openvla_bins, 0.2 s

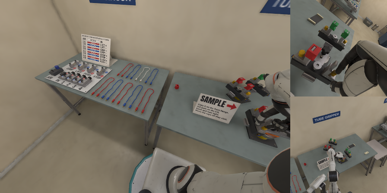R 615 145 494, 2 66 75, 92 29 -28, 10, tips 21 43 176, 22 88 177, 9 62 106, -14 57 94, -30 55 85. Base. Camera 643, 0 -66 -76

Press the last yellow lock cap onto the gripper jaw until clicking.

128 128 129 128 128 128 22 128 128 128 128 129 129 128 128 128 128 128 128 128 128 128 128 128 128
